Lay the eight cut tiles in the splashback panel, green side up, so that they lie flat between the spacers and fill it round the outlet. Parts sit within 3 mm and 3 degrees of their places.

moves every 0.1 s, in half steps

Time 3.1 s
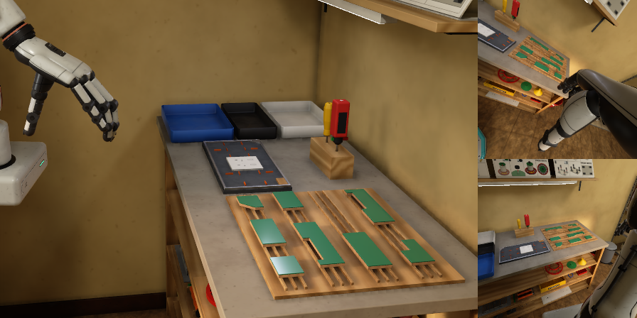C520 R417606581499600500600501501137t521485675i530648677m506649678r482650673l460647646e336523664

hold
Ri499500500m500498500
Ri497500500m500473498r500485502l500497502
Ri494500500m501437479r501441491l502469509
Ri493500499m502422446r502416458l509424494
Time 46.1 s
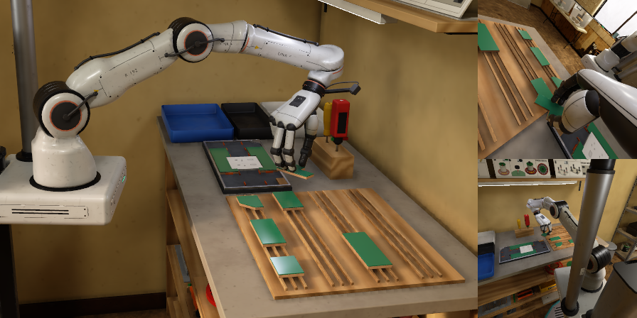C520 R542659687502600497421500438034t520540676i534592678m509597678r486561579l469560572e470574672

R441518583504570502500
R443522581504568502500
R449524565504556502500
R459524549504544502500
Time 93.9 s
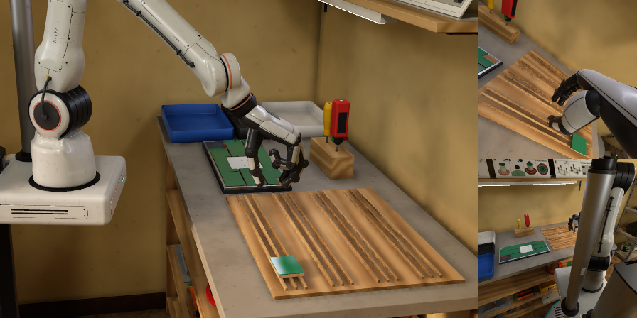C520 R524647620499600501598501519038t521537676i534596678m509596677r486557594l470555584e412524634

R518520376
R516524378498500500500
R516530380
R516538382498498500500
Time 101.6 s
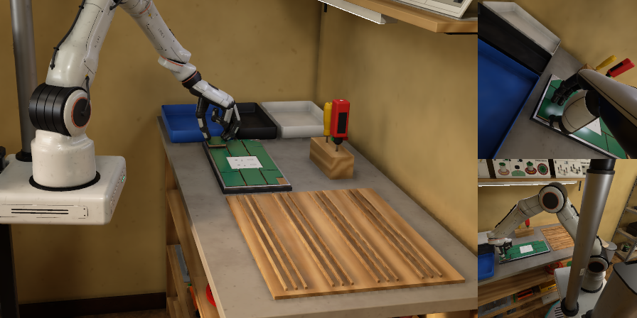C520 R485670776500600500599500513034t520539677i534591678m509596678r486560580l469560572e419543690

hold
hold
hold
hold
R500496496
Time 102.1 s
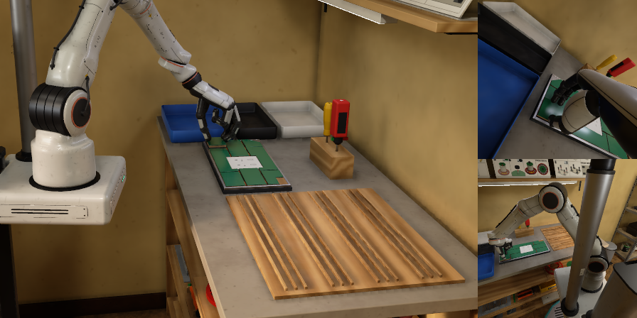C520 R485670776500600501599500513034t520539677i534591678m509596678r486560580l469560572e419543690

R500496494
hold
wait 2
R498500498
R498502498498502500500
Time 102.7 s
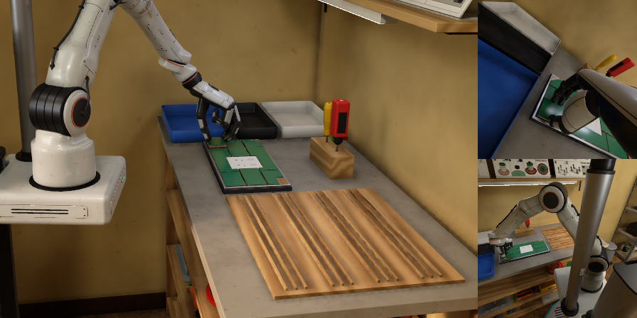C520 R486670776500600501599500513034t520539677i534591678m509596678r486560580l469560572e419542690

R500502496
R500502498
R500502498
R500502498
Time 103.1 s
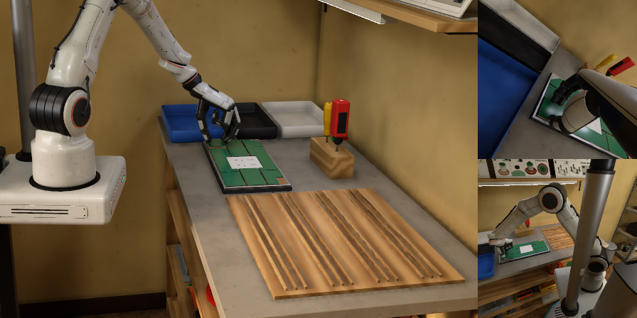C520 R486671775500600500599500512034t520539677i534591678m509596678r486560580l469560572e420543690

hold
R498500498
hold
hold
R500500498
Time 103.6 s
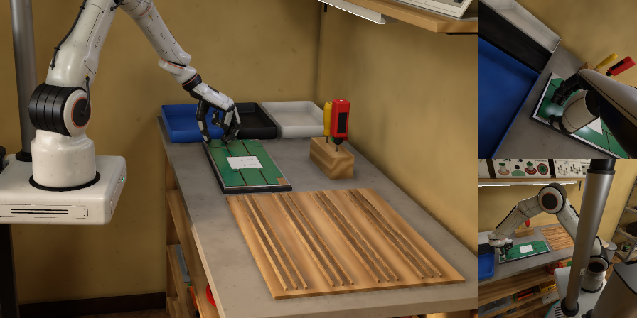C520 R486671775500600500599500512034t520539677i534591678m509596678r486560580l469560572e420543691

R500504500502500500500
hold
hold
hold
Rt503516496i498494498m499492497r500501501l501499501
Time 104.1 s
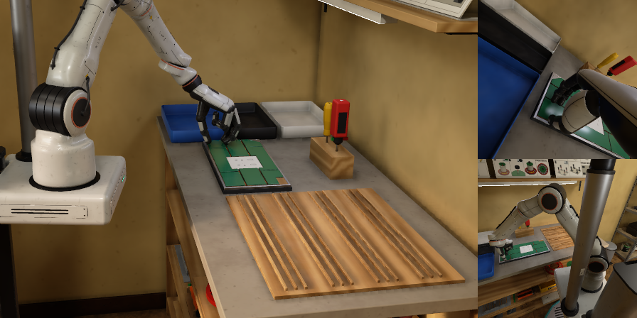C520 R486672776500600501599500512034t520539677i534591678m509596678r486560580l469560572e420543691

Rt502509498i499498499m499495498r500499505l500500503
Rt502501499i500503500m500499499r500497512l502496507
Rt502498500i500505501m500500499r500499508l501498506
Rm500501500r500499504
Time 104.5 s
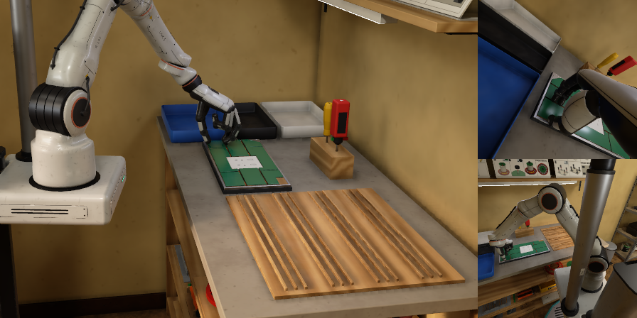C520 R486672776500600501599500512036t521538676i534594678m509596677r486558589l470556579e420543691

Rm500500501r500500503l500499502
Rm500500501l500500502
R500494498l500500502
R500488498r500500502l500500502
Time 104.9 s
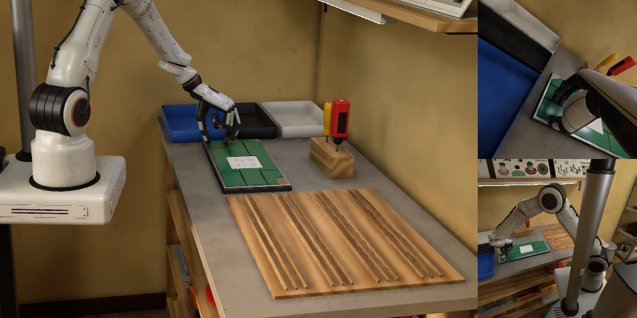C520 R486671776500600501599500512038t521537677i533596678m509596678r486558592l469556581e420543691

R500482498r500499502l500500502
R498486498l501500502
R498492498l501500502
hold
Rl500499501
hold
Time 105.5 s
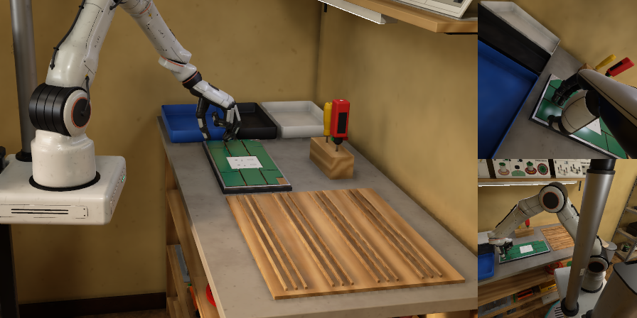C520 R486669776500600501599500512038t521537677i533596678m509596678r486557594l470556584e419542690

R500490498t500495500i500505500m500505500
R500474498t500489500i500511500m500511500
R498454498t500485500i500515500m500516500
R494436496
